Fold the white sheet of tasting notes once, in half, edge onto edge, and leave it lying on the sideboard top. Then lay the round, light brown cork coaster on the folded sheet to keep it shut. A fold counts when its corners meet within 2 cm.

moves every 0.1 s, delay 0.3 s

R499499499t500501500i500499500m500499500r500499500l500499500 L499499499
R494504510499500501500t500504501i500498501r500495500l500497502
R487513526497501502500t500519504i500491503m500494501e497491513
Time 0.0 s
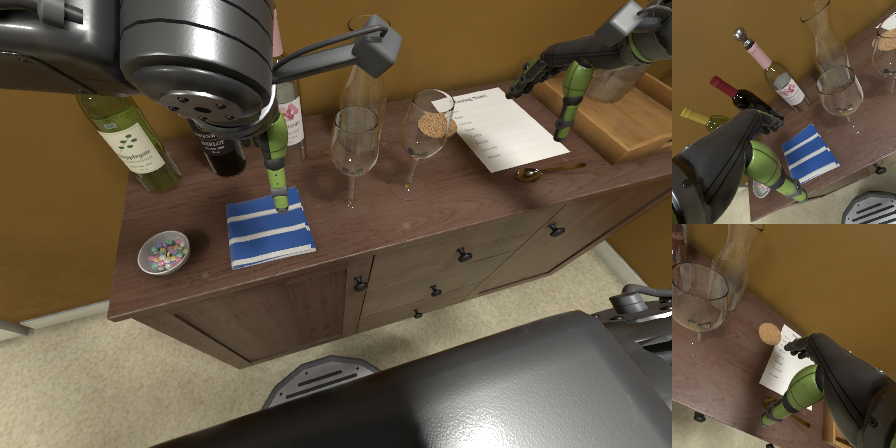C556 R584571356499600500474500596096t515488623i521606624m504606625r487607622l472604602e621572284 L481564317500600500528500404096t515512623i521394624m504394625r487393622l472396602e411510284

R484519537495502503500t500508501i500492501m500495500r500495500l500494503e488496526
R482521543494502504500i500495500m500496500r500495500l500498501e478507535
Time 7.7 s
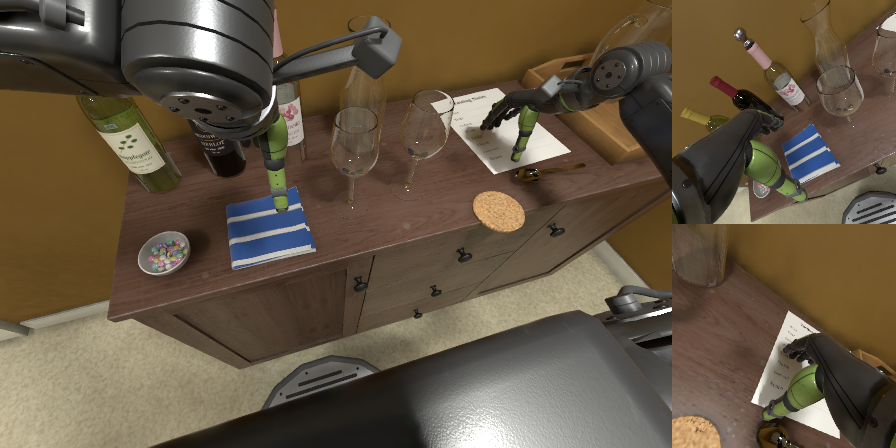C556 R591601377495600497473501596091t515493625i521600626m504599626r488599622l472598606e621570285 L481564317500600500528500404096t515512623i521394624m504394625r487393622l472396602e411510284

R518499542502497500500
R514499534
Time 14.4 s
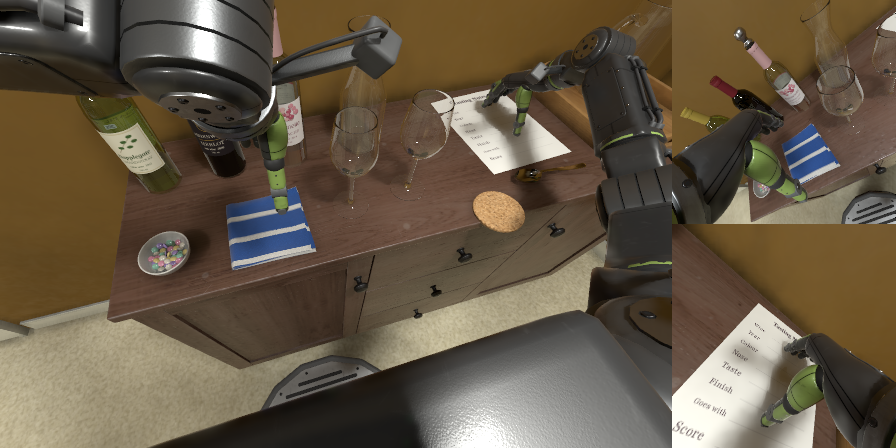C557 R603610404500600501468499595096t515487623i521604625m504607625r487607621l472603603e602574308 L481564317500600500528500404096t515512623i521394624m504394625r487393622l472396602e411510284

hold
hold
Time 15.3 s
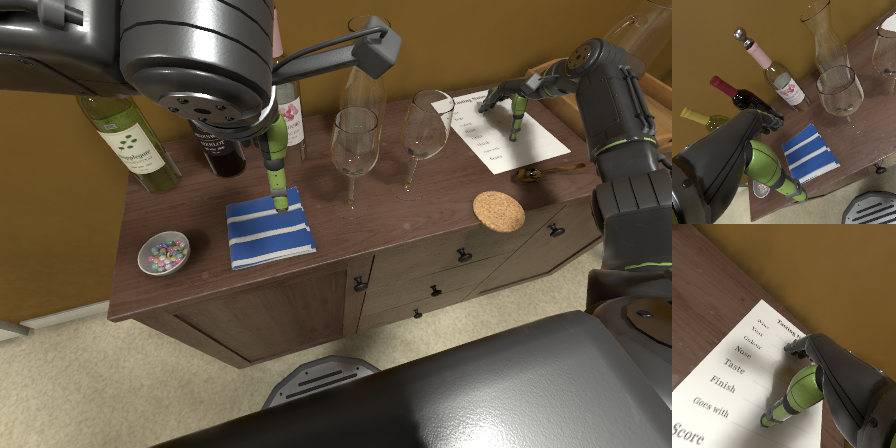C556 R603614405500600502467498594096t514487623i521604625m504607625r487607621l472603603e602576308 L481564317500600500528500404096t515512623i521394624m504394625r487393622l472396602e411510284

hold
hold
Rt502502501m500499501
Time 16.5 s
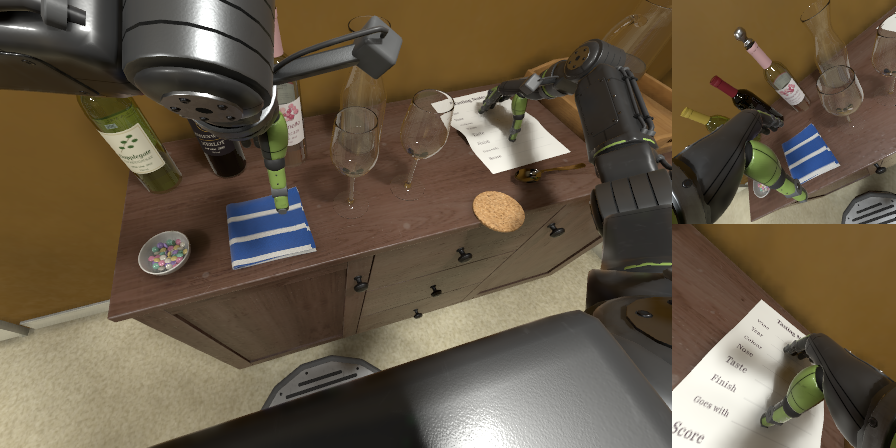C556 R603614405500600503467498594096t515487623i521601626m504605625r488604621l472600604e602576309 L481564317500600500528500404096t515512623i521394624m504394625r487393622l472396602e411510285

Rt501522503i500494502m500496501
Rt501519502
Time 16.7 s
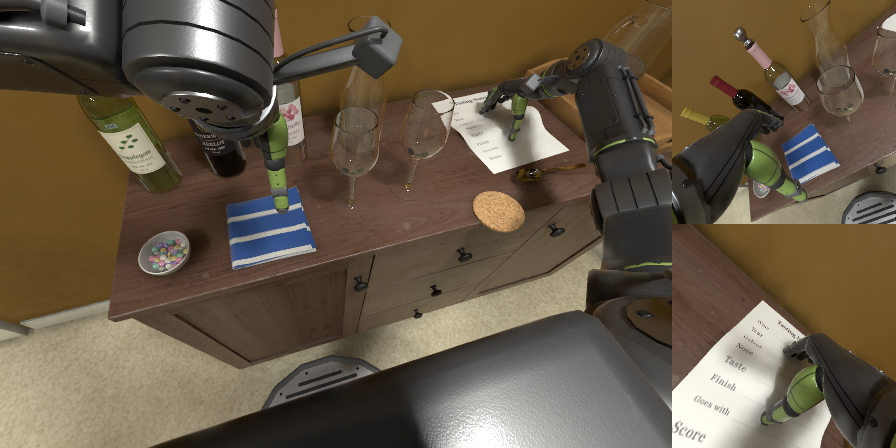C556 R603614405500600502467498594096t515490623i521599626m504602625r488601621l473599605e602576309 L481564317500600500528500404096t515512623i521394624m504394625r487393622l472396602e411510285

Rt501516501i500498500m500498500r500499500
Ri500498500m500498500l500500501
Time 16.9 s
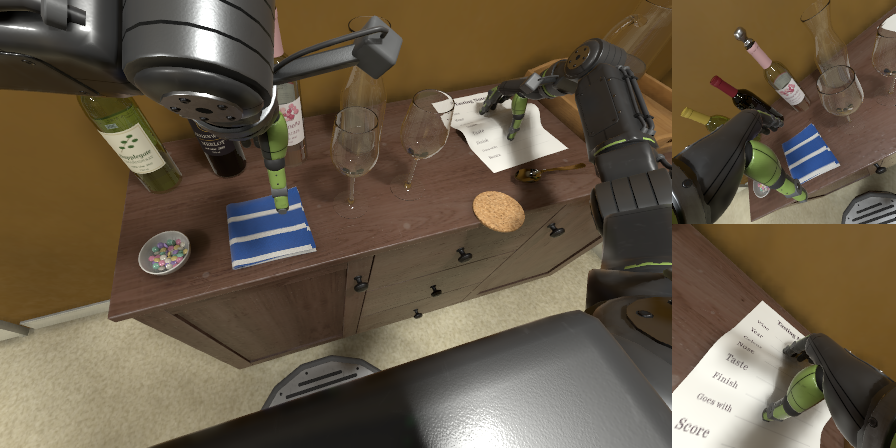C556 R603613405500600502467498594086t514497625i521596627m504600626r488599621l473598605e602576309 L481564317500600500528500404096t515512623i521394624m504394625r487393622l472396602e411510285

R499506500t501513500i500498500r500498500
Rt501513500i500498500m500498500r500498500l500499501
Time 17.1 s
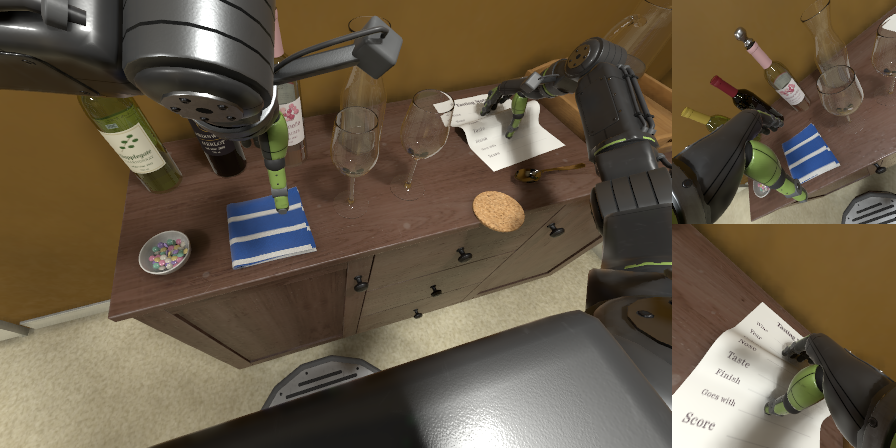C556 R603613405500600502467499594079t514503626i521594628m504599626r488598621l473598605e602575309 L481564317500600500528500404096t515512623i521394624m504394625r487393622l472396602e412510285

Ri500498500r500498500l500498501
Rt502512500i500498500m500498500r500498500l500498501
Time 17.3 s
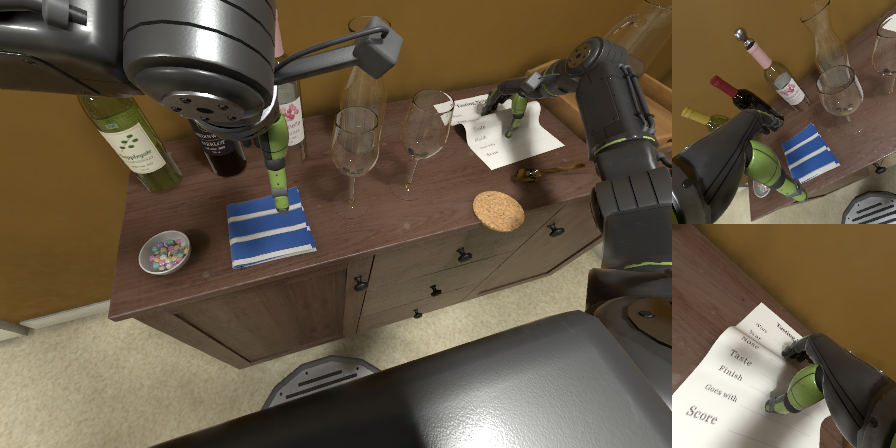C556 R603613405500600501467499594076t514504626i521593627m504598626r488598621l473598605e602575309 L481564317500600500528500404096t515512623i521394624m504394625r487393622l472396602e412510285

Ri500498500m500498500r500498500l500498501
Rt501512499r500498500
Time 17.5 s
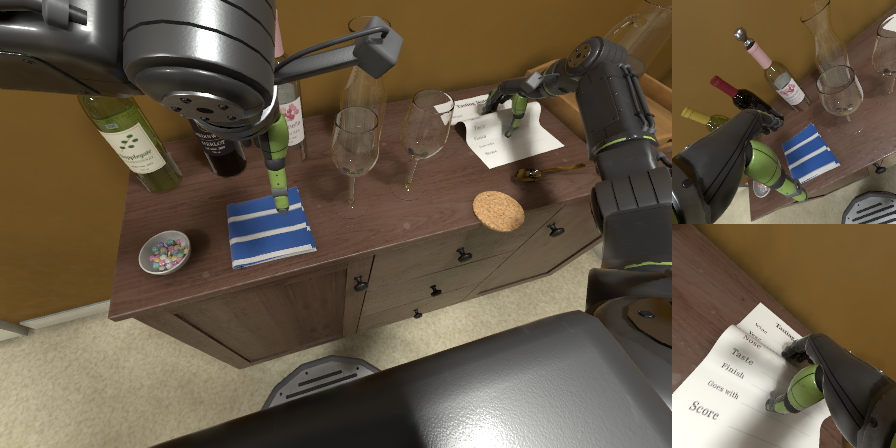C556 R603613405500600501467499594072t514507626i521591628m504597626r488596621l473597606e602575309 L481564318500600500528500404096t515512623i521394624m504394625r487393622l472396602e412510285

R498505500501500501500i500498499m500498499r500498500l500498501
R498503500t501512499i500498499m500498499r500498500
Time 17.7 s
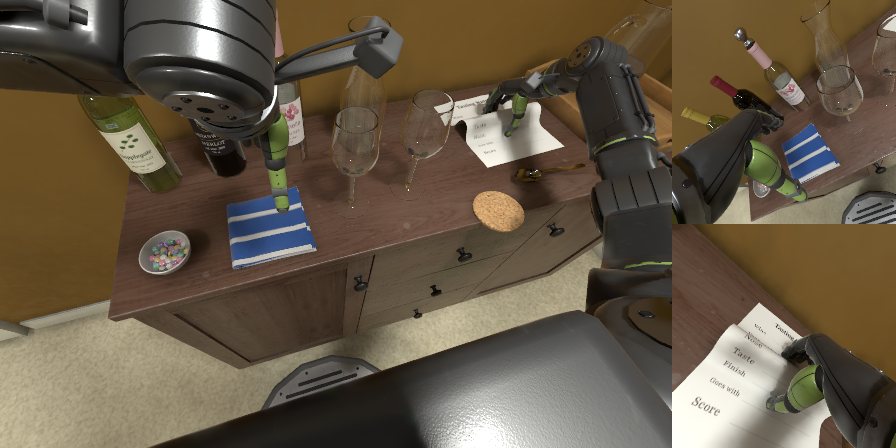C556 R603613405500600501467499594070t514508626i521590627m504595626r488595621l472596607e602575309 L481564318500600500528500404096t515512623i521394624m504394625r487393622l472396602e412510285

R499501500t502512499i500495499m500495500r500495500l500496502
R499499500t502513498i500493499m500493500r500493500l500494502
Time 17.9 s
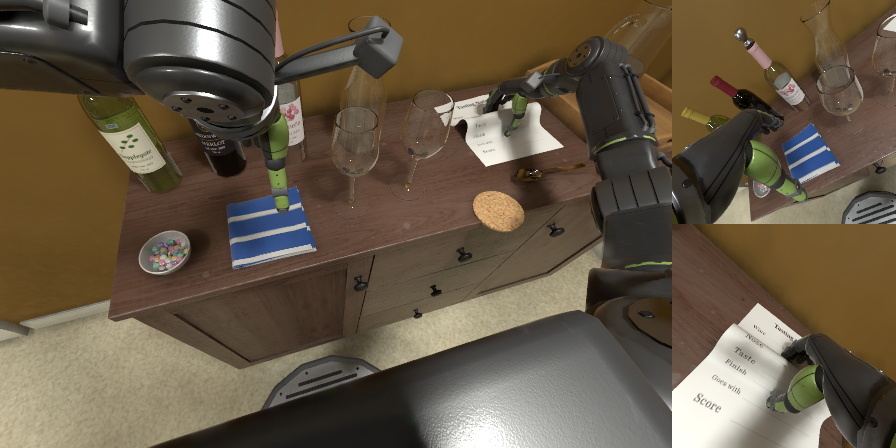C556 R603613405500600501467499594065t514511625i521589627m504594626r488594621l472595607e602575309 L481564318500600500528500404096t515512623i521394624m504394625r487393622l472396602e412510285

R499497499t501512498i500492499m500492500r500492500l500492501
R499494499t501511498i500491499m500491499r500491500l500491501
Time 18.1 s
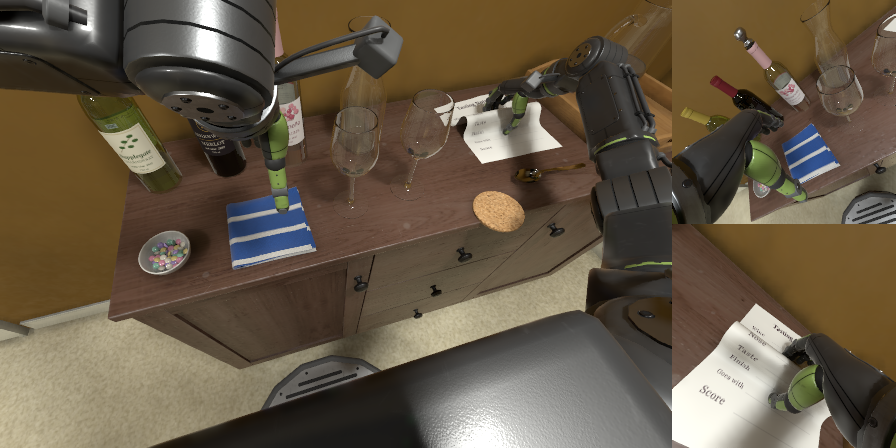C556 R603613405500600501467499594058t514516625i521587627m504592625r488592621l472593608e602575309 L481564317500600500528500404096t515512623i521394624m504394625r487393622l472396602e411510285

R499491498t501510498i500491499m500491499r500490500l500491500
R499490498t501508498i500491499m500491499r500491500l500492500
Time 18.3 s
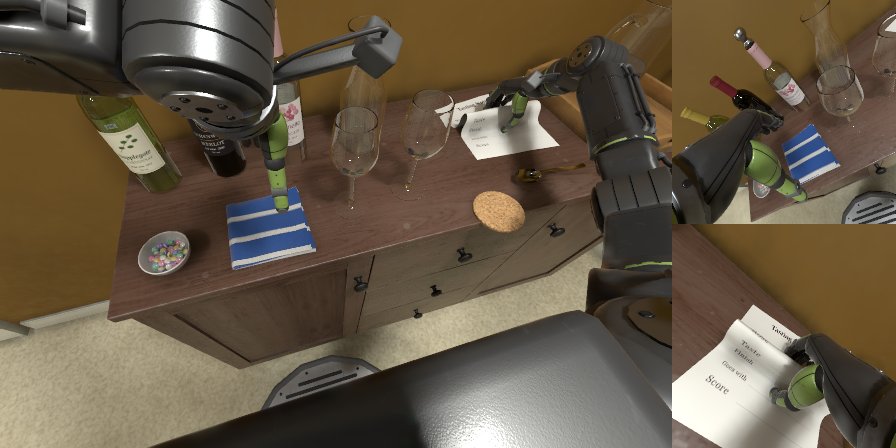C556 R603613405500600501467499594048t516523624i520583626m504588625r488588621l472589609e601575309 L481564317500600500528500404096t515512623i521394624m504394625r487393622l472396602e411510284

R500490498t500507499i500492499m500492500r500492500l500493500
R500489499t500506499i500493499m500493500r500493500l500494500
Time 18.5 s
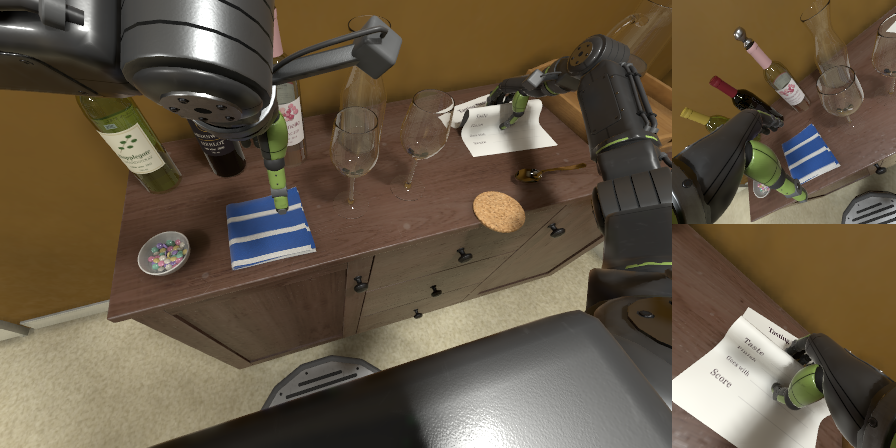C557 R603612404499600502467498594033t516531622i520576625m504581625r488581621l472582609e602575308 L481564317500600500528500404096t515512623i521394624m504394625r487393622l472396602e411510284

R499488499t500506499i500495499m500495500r500494500l500495500
R499488499t500505499i500495500m500495500r500495500l500495500
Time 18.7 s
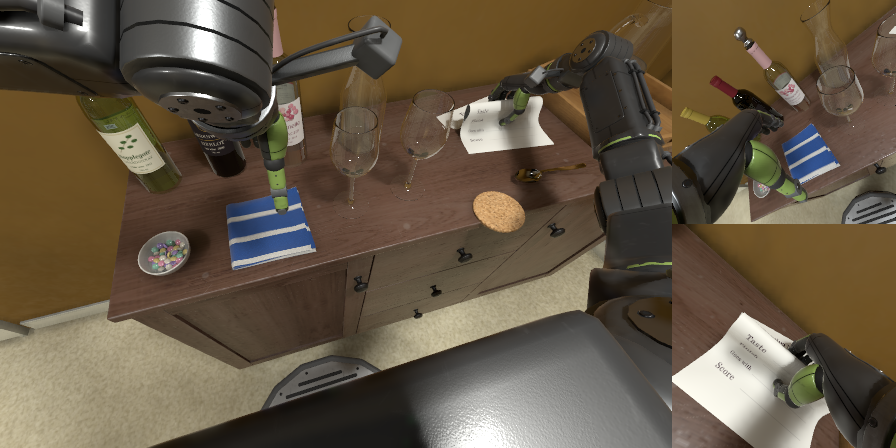C556 R603610404499600502467498594024t516535621i520571625m504576624r488576621l472577609e602574308 L481564317500600500528500404096t515512623i521394624m504394625r487393622l472396602e411510284

R500487499t500505499i500496500m500496500r500496500l500495500
R500486498t500504499i500496499m500496499r500496500l500496500
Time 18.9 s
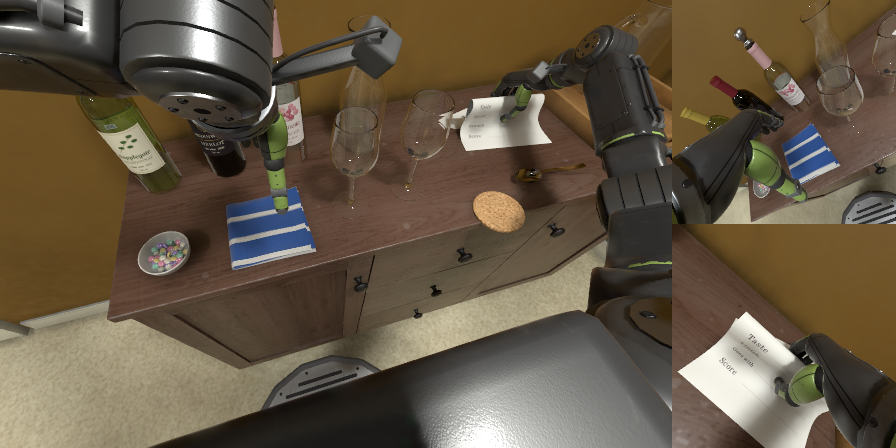C557 R603608404499600502467498594016t516538621i520567624m504572624r488571621l472573609e602574308 L481564317500600500528500404096t515512623i521394624m504394625r487393622l472396602e411510284

R500486498t500504499i500496499m500496499r500496500l500496500
R499486499t500503499i500496499r500496500l500497500
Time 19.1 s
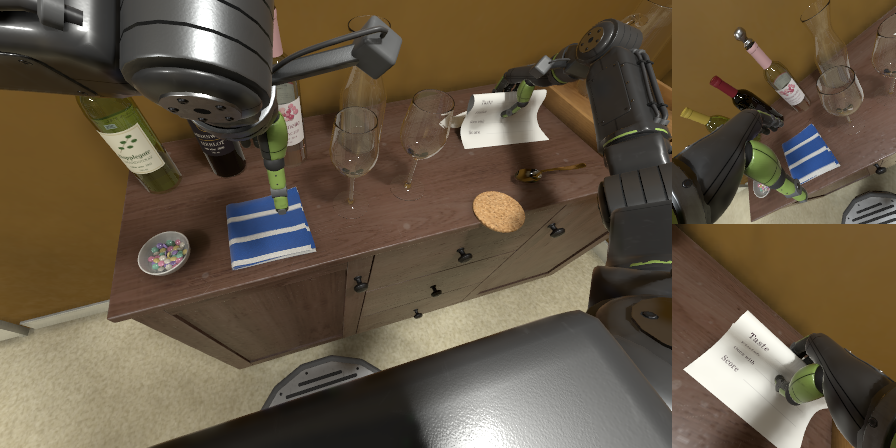C557 R603605404499600502467498594011t516541620i520565624m504569624r488569621l472570609e602573309 L481564317500600500528500404096t515512623i521394624m504394625r487393622l472396602e411510284

R499485499m500498500
R499485498t500502500m500498500l500498500
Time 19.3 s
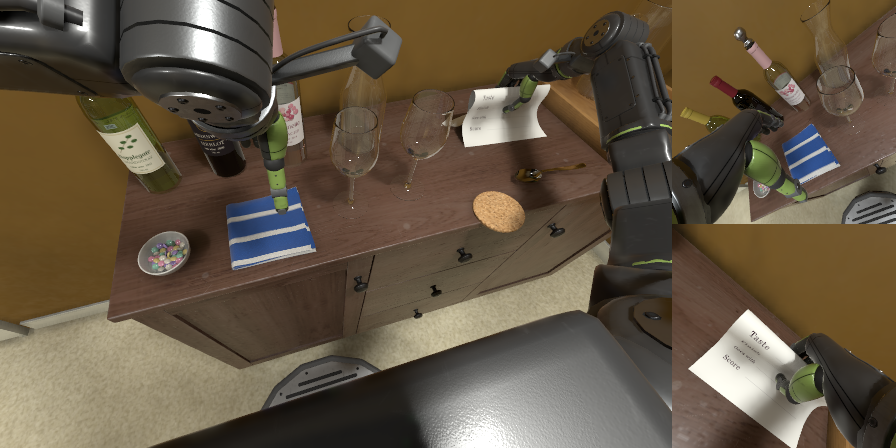C557 R603603404499600502467498594006t516543620i520562623m504567624r488566621l472568609e603572309 L481564317500600500528500404096t515512623i521394624m504394625r487393622l472396602e411510284

R499485498t500502500i500499500r500499500
R500485499t500502500i500498500m500498500r500498500l500498500
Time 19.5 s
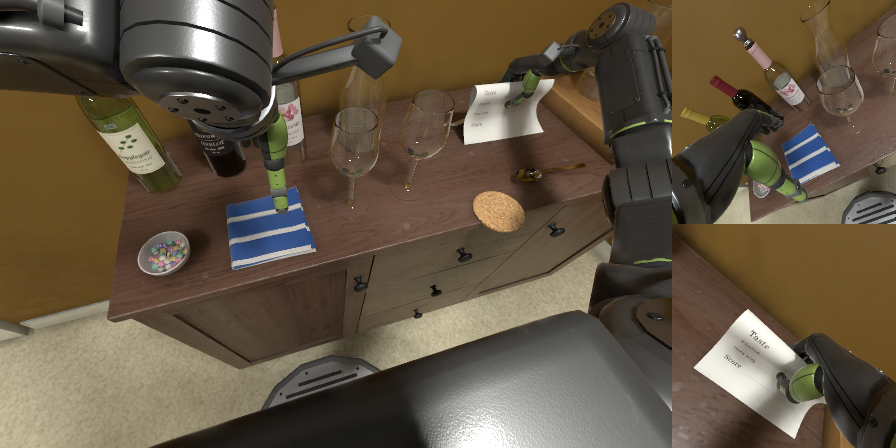C556 R603600404499600502467498594003t517545620i520560623m504566623r488564621l472567609e603571309 L481564317500600500528500404096t515512623i521394624m504394625r487393622l472396602e411510284

R500485499t500502499l500498500
R499485499t500503499m500498500r500498500
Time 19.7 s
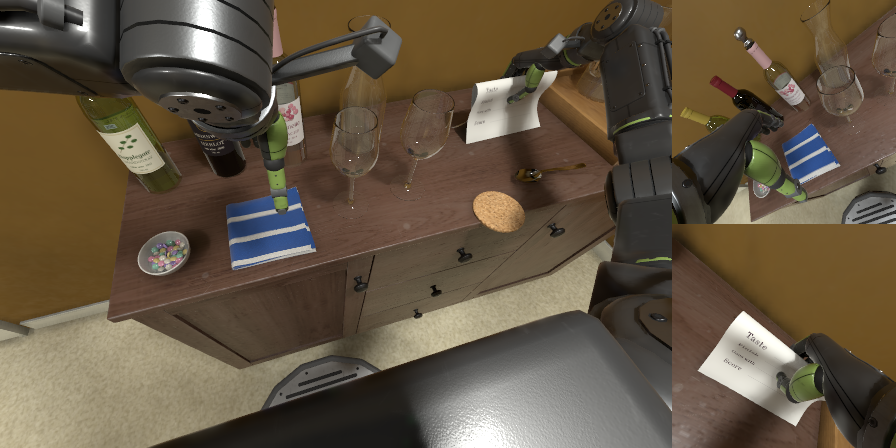C557 R603597404499600502467498594002t517546620i520560623m504564623r488563621l472565609e603569310 L481564317500600500528500404096t515512623i521394624m504394625r487393622l472396602e411510284

R499485498i500497499l500498500
R499487498505501502500
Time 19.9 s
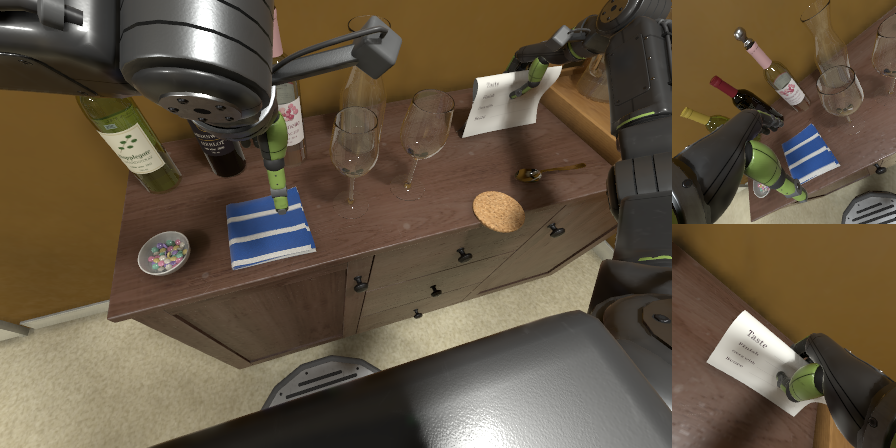C557 R603594404499600502467498594001t517546620i520560623m504564623r488562621l472565609e603569310 L481564317500600500528500404096t515512623i521394624m504394625r487393622l472396602e411510284

R499493498517502506500m500499500r500499500
R499500498525502509500t500503499e528525460
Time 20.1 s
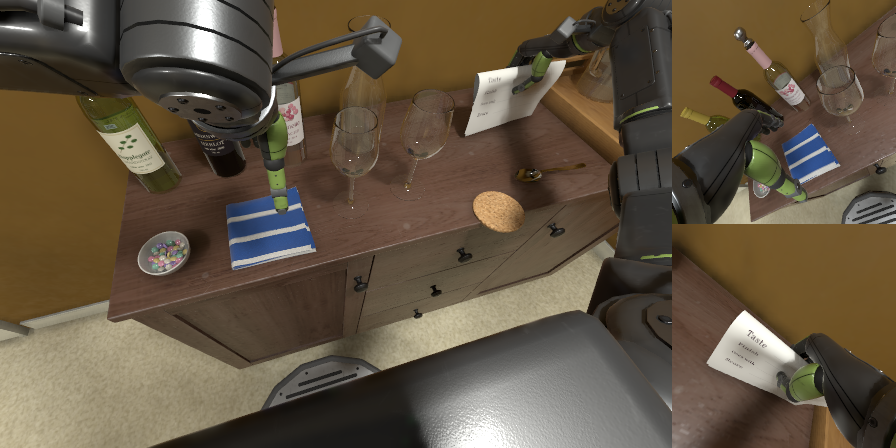C557 R603592404499600502467498594000t517546620i520560623m504563623r488561621l472564609e602567311 L481564317500600500528500404096t515512623i521394624m504394625r487393622l472396602e411510284

R498505498527501510500
R497508499527501510500t500504499i500496499m500499500
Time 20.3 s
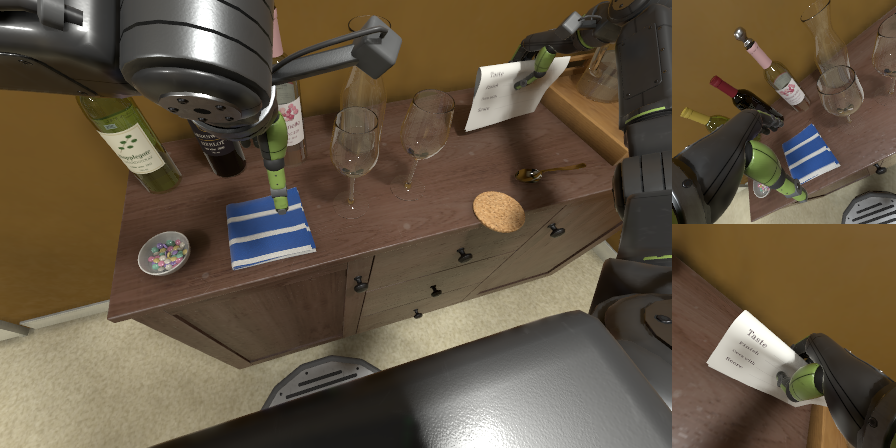C557 R603589405496599513469486594000t517546620i521560623m504562623r488561621l472562609e606570306 L481564317500600500528500404096t515512623i521394624m504394625r487393622l472396602e411510284

R497511499527502509500
R498514499525502508500r500499500l500499500
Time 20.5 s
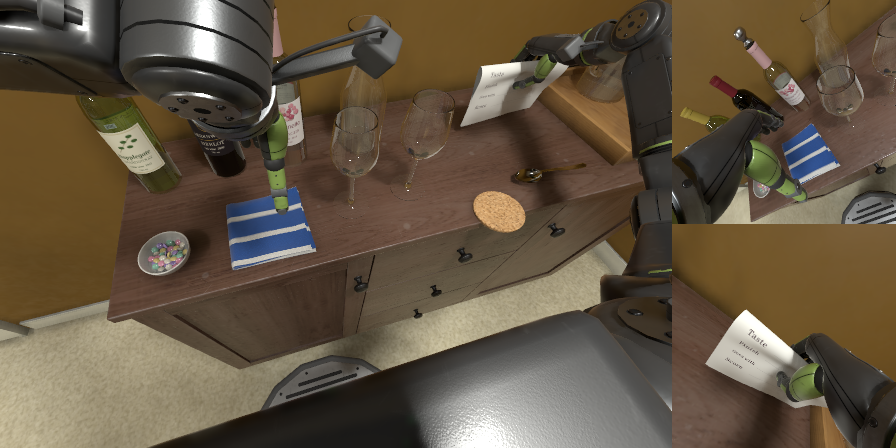C556 R603590405491596528471471591000t517546620i521560623m504562623r488560621l472562609e609573301 L481564317500600500528500404096t515512623i521394624m504394625r487393622l472396602e411510284

R500517499521502507500m500499500
R501518500516502505500i500495499
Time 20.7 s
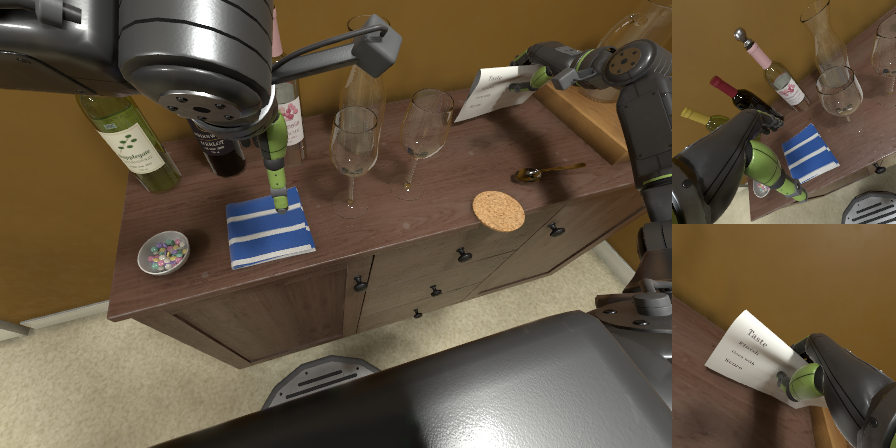C556 R602592406485587547474451583000t517546620i521560624m504561623r488560621l472562609e612579294 L481564317500600500528500404096t515512623i521394624m504394625r487393622l472396602e411510284

R501519499510501503500t500504498r500499500
R500517499506501502500t500505498l501499500
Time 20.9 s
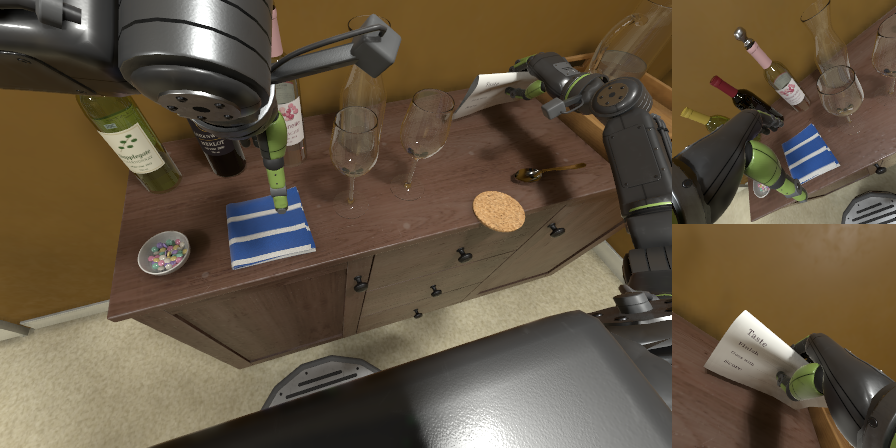C556 R602596407481574564479433571000t517546620i521560624m504561624r488560621l472562609e609592286 L481564317500600500528500404096t515512623i521394624m504394625r487393622l472396602e411510284

R499510499503500501500m500499500
hold
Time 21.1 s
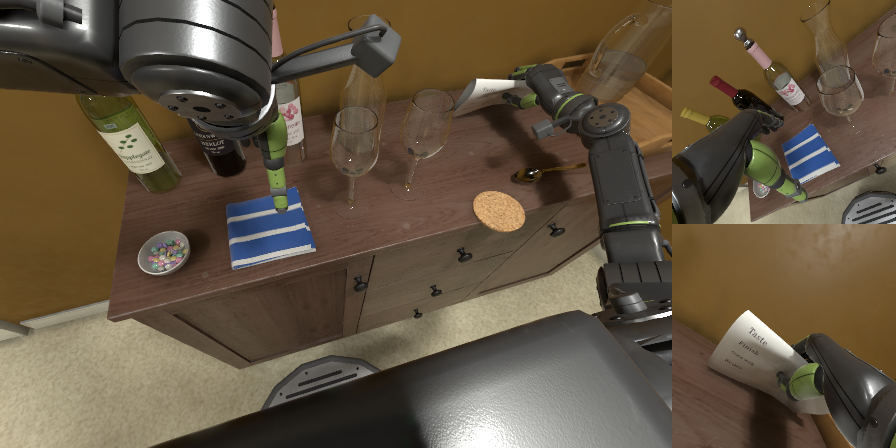C556 R602599407480569569482428567000t517546620i521559624m504560624r488559621l472561609e606595286 L481564317500600500528500404096t515512623i521394624m504394625r487393622l472396602e411510284

Ri500495499r500499500l500499500
R499499499
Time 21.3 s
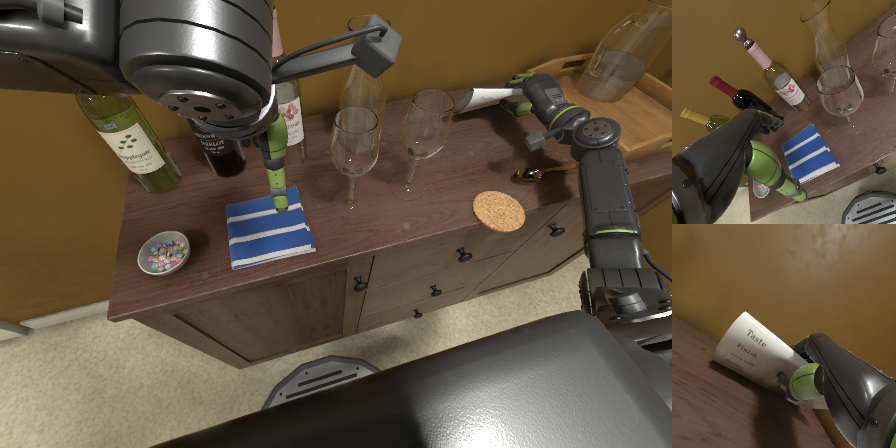C556 R602603407479566572483425564000t517546620i521559624m504560624r488559621l473561609e602600286 L481564317500600500528500404096t515512623i521394624m504394625r487393622l472396602e411510284

Rt500505498
R500499498500500499500t500499500i500498499m500501500r500502500l500502500
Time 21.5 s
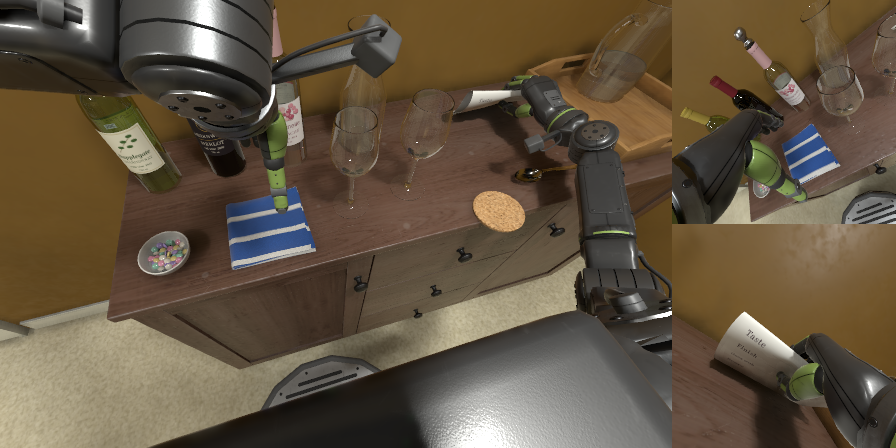C556 R602603407479566572482425564000t516546621i521559624m504560624r488558621l473560609e602600286 L481564317500600500528500404096t515512623i521394624m504394625r487393622l472396602e411510284

R500500497t499488503i500505500m500505501r499507501l500507500
R500500497t499473504i500516501m500516502r500513500l499516500
R500500497t499482503i500509501m500507501r500508500l500508500
R501500495t499481501i500513501m500512501r500511500l500512500
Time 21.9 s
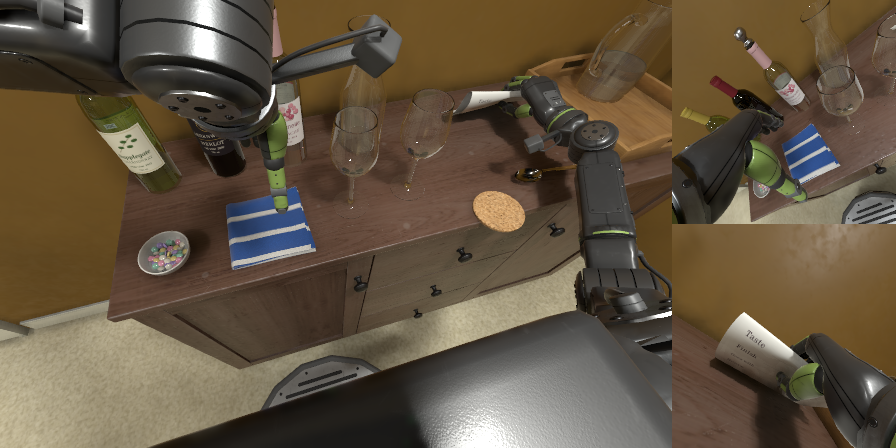C556 R602603407480566572482425564000t516546621i521559624m504560624r488558621l473560609e602600286 L481564317500600500528500404096t515512623i521394624m504394625r487393622l472396602e411510284

R501499493499500500500m500506500r500509500
R501497489t500493500
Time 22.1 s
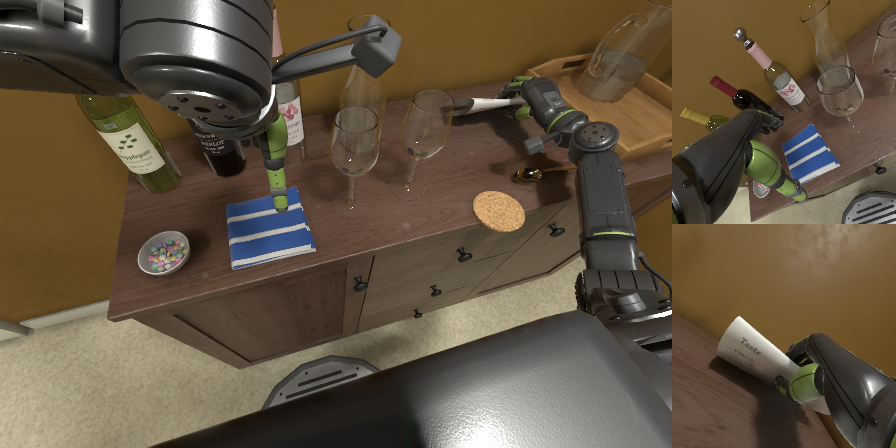C556 R602603406480567572482425564025t516529624i521568625m504569625r488567622l472571610e602601285 L481564317500600500528500404096t515512623i521394624m504394625r487393622l472396602e411510284

R503494484498500499500t500498500i500502500r500503500
R506492477496500499500
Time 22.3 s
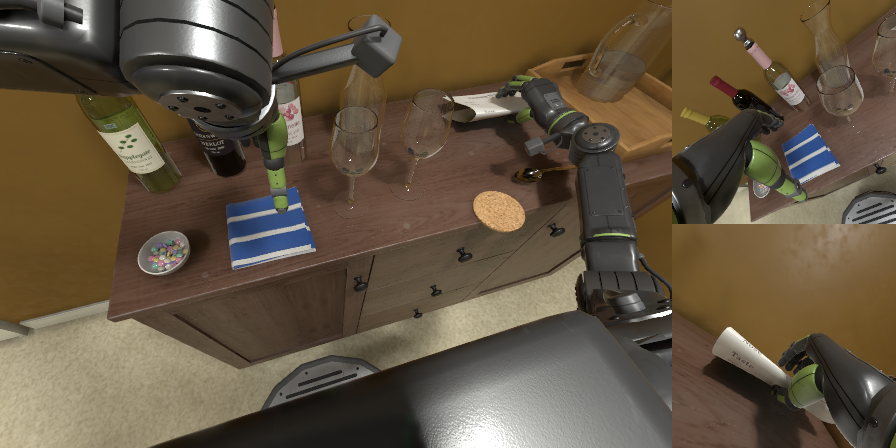C556 R603604405480567572482426564037t515521624i521573625m504574626r488572622l472575610e602601284 L481564317500600500528500404096t515512623i521394624m504394625r487393622l472396602e411510284

R507489473495500498500t500501500i500499500m500499500
R506489473493500498500
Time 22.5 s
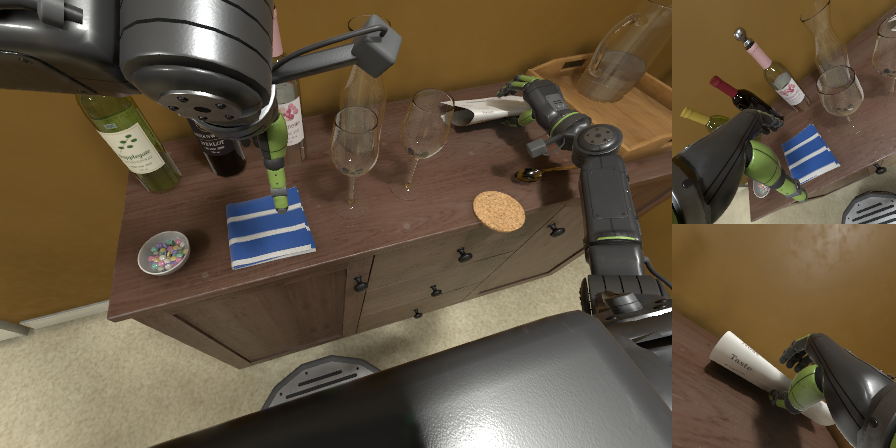C556 R603604403480567571482426565045t515517624i521577626m504577625r488577622l472579610e605600280 L481564317500600500528500404096t515512623i521394624m504394625r487393622l472396602e411510284

R505489477490500498500r500499500l500499500e525476481
R503489484485499496500e527464492
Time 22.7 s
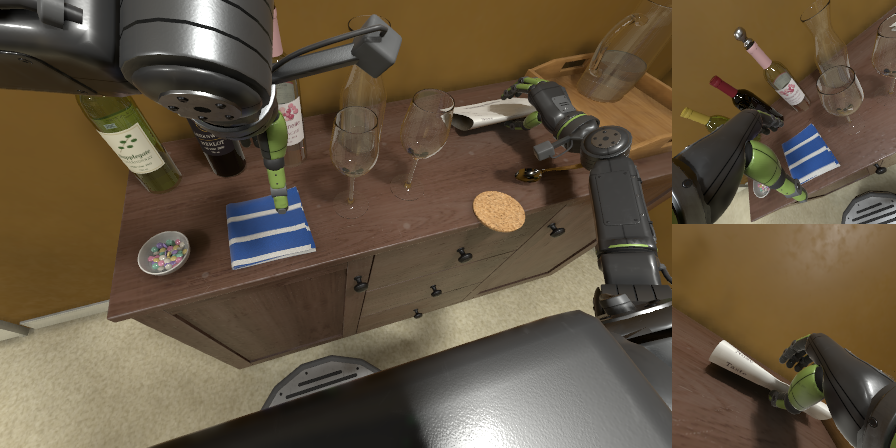C556 R605602398481570569481429567045t515517624i521577626m504577625r488577622l472579610e609598275 L481564317500600500528500404096t515512623i521394624m504394625r487393622l472396602e411510284

R500489491480499494500t500501500
R498490498477500493500
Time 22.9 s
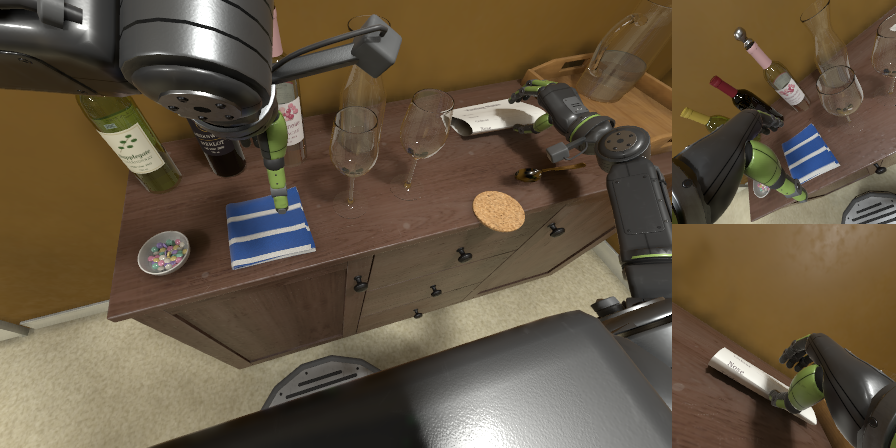C556 R606600393482573566480431570044t515517624i521576626m504576625r488577622l472579610e611596273 L481564317500600500528500404096t515512623i521394624m504394625r487393622l472396602e411510284

R497491503475500492500i500499500r500499500
R499491504478500493500m500499500
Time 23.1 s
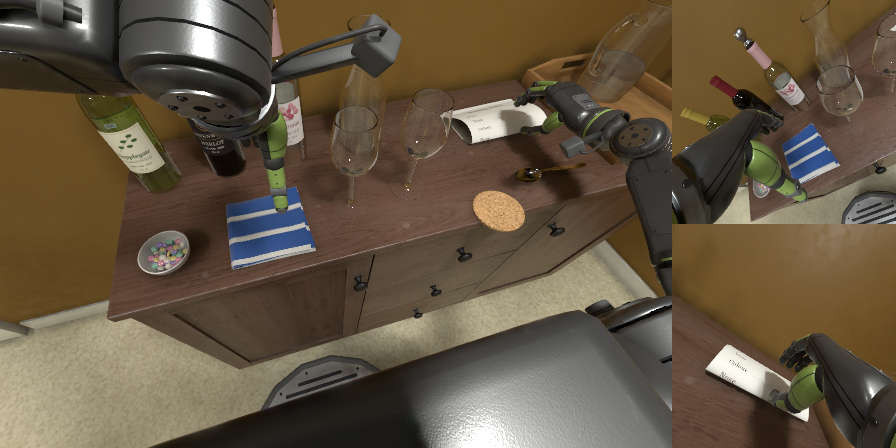C556 R607598389485582555478443579043t515517624i521576626m504576625r488576622l472578610e620584271 L481564317500600500528500404096t515512623i521394624m504394625r487393622l472396602e411510284

R501492502484501495500
R502494500487501496500
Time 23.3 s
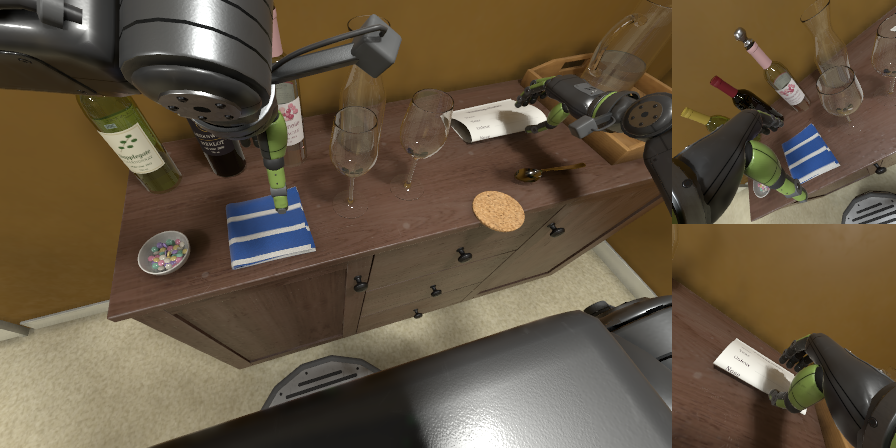C556 R607596389489591539475459588043t515518624i521576626m504576625r488576622l472578610e623571277 L481564317500600500528500404096t515512623i521394624m504394625r487393622l472396602e411510284

R501495501488500496500e487510524
R498494502489500497500e484514526
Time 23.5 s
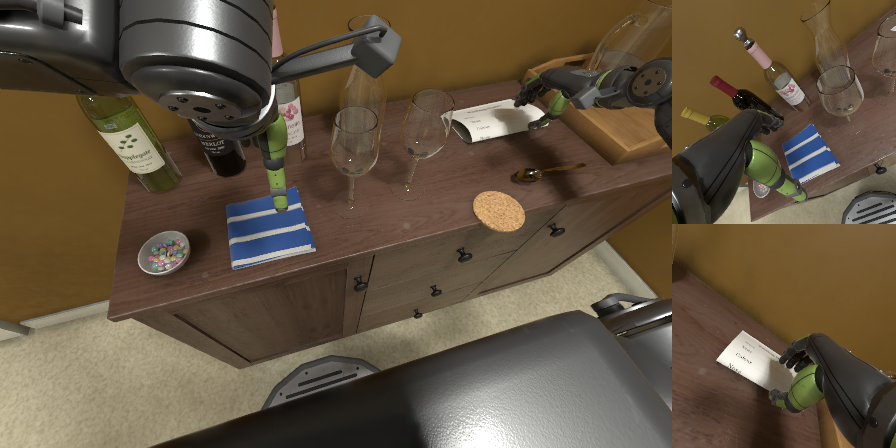C556 R607595389493597525473475593042t515518624i521575626m504576625r488576622l472578610e624563282 L481564317500600500528500404096t515512623i521394624m504394625r487393622l472396602e411510284

R497496502493500498500
R498497500
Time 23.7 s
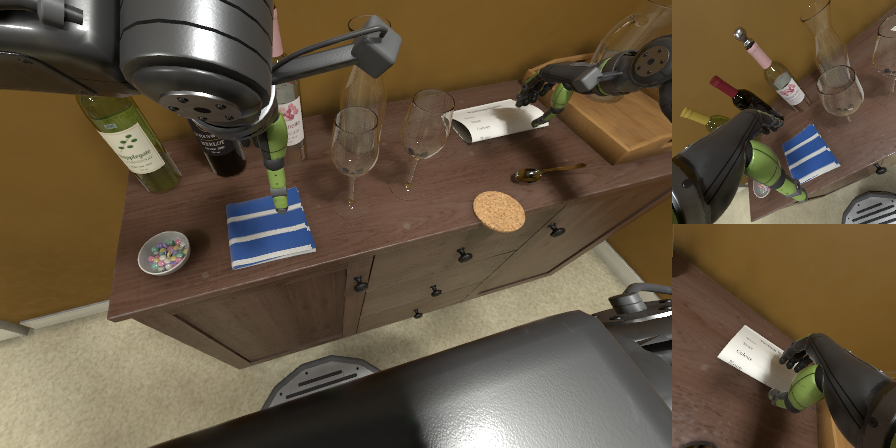C556 R608594389495598518474482595042t515518624i521575626m504575625r488576622l472578610e623563284 L481564317500600500528500404096t515512623i521394624m504394625r487393622l472396602e411510284

hold
L500499498
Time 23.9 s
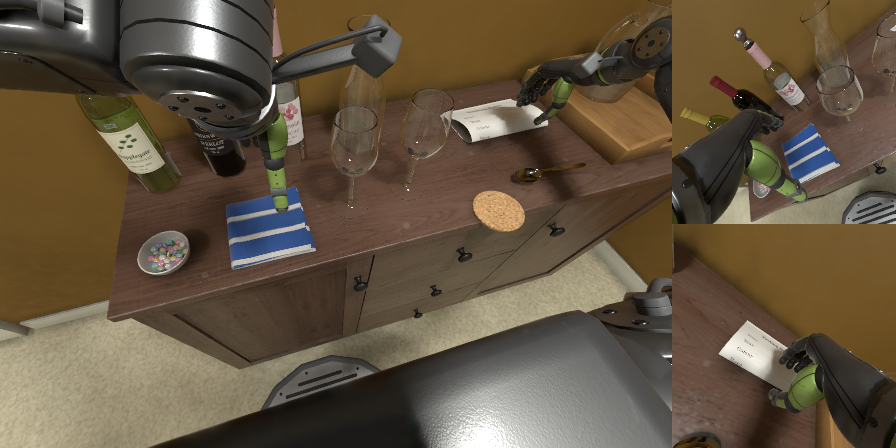C556 R607593389497600507473492596042t515518624i521575626m504575625r488576622l472578610e619566291 L481564317500600500528500404096t515512623i521394624m504394625r487393622l472396602e411510284

hold
hold
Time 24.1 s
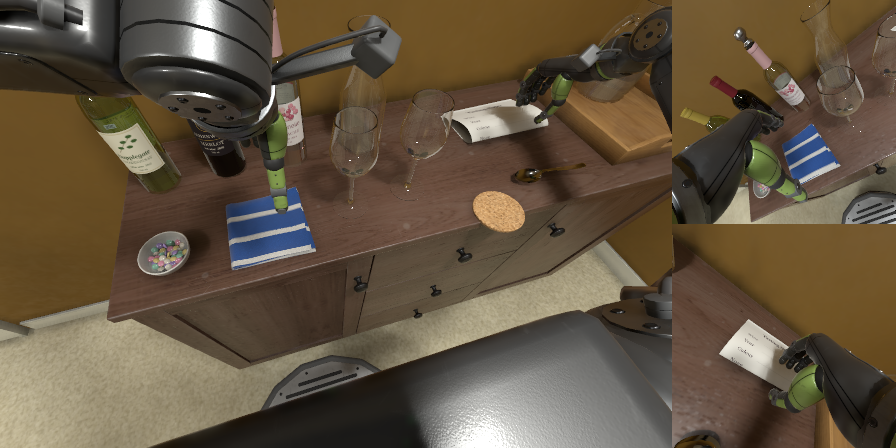C557 R607594389498600506473494596042t515518624i521575626m504575625r488576622l472578610e619567291 L481564317500600500528500404096t515512623i521394624m504394625r487393622l472396602e411510284

R499498500
R499498500
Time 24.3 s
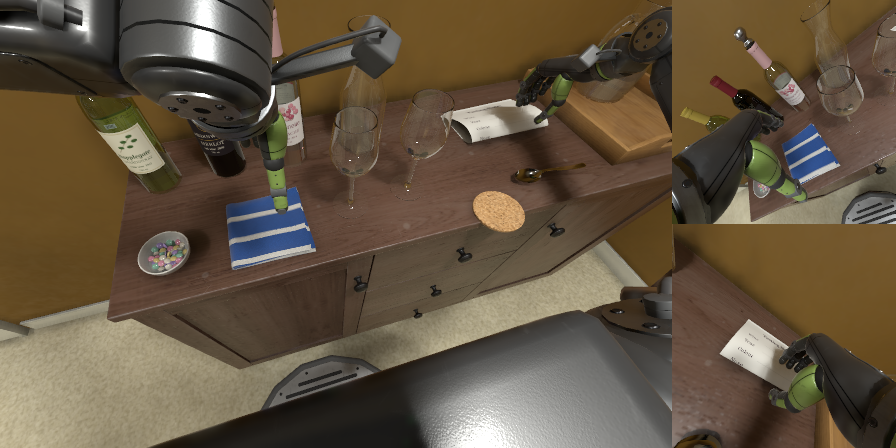C556 R607593389498600507473493596042t515518624i521575626m504575625r488576622l472578610e619566291 L481564317500600500528500404096t515512623i521394624m504394625r487393622l472396602e411510284

hold
hold
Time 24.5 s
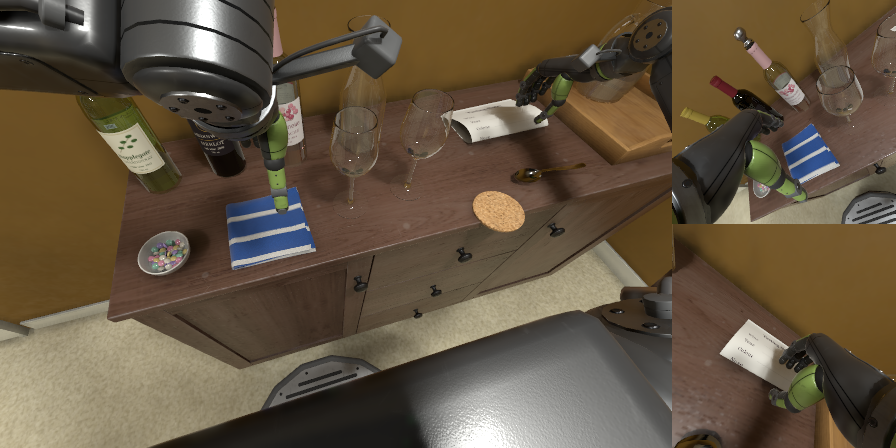C556 R607593389498600507473493596042t515518624i521575626m504575625r488576622l472578610e619567291 L481564317500600500528500404096t515512623i521394624m504394625r487393622l472396602e411510284

R496508512499499499500
R493518526497499499500
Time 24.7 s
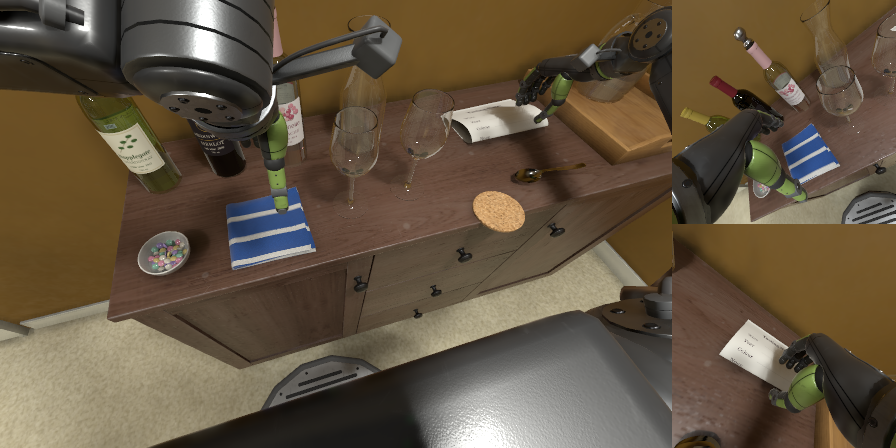C556 R607593389498600507473493596042t515518624i521575626m504575625r488576622l472578610e619567291 L481564317500600500528500404096t515512623i521394624m504394625r487393622l472396602e411510284

R491522530497499499500
R492521526497499498500
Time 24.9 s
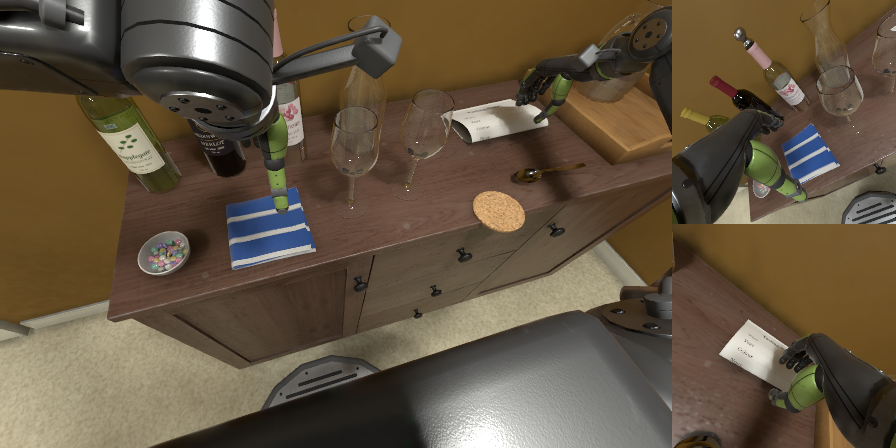C556 R607594390498600507473493596042t515518624i521575626m504575625r488575622l472578610e619567291 L481564317500600500528500404096t515512623i521394624m504394625r487393622l472396602e411510284

R494521518498499498500
R496520510499499499500
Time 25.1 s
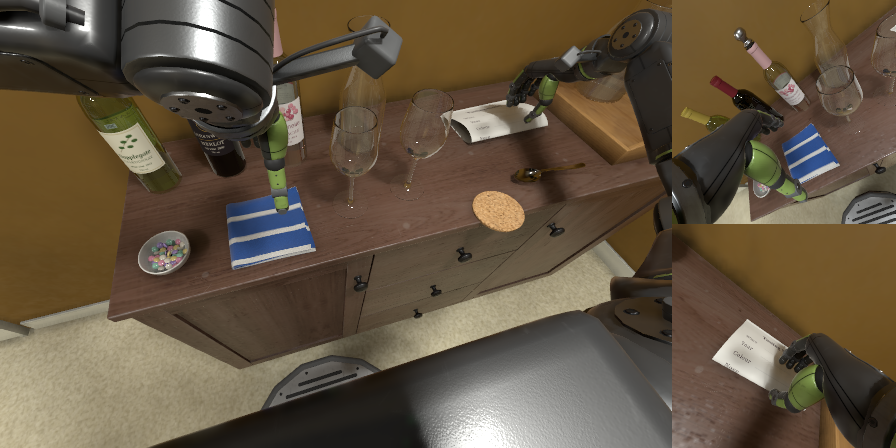C556 R605600398499600503472497596042t515518624i521575626m504575625r488575622l472578610e610571301 L481564317500600500528500404096t515512623i521394624m504394625r487393622l472396602e411510284

R499518504
R499514501
